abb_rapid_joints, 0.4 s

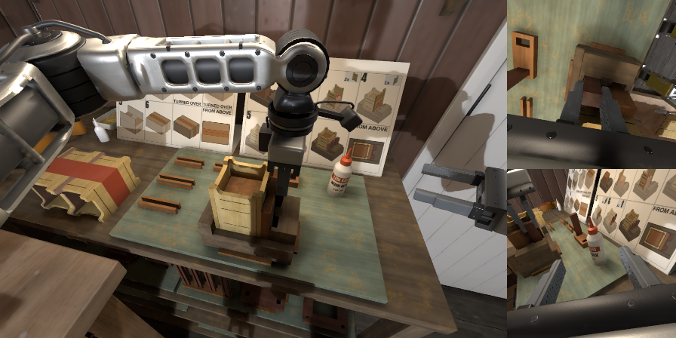R joints 12 40 4 101 108 -70 121, 473 -223 146, 41 89 -20, 91 -42 0, 75. L joints 97 22 -89 101 97 -92 -10, 405 35 146, 1 0 -100, -100 -1 -1, 23. Torso joints 432. Base. Head 14 42. Camera 119 21 432, 72 18 -67, 24 -97 0
T_ROB_R: MoveAbsJ [12.5,39.7,4.3,100.7,107.8,-69.7,120.5], vmax, fine, tool0;
T_ROB_R: g_MoveTo 75.0;
T_ROB_L: MoveAbsJ [96.7,21.7,-88.9,100.6,96.6,-92.3,-10.3], vmax, fine, tool0;
T_ROB_L: g_MoveTo 22.8;
Set_torso [432.1];
Set_base [0.0,0.0,0.0];
Set_head [14.0,41.9];

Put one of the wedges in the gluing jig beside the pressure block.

T_ROB_R: MoveAbsJ [12.7,39.6,4.2,100.5,107.9,-69.7,120.5], vmax, fine, tool0;
T_ROB_L: MoveAbsJ [96.1,21.7,-89.3,100.6,95.9,-91.4,-10.4], vmax, fine, tool0;
T_ROB_L: g_MoveTo 0.3;
Set_base [-0.1,0.0,0.0];
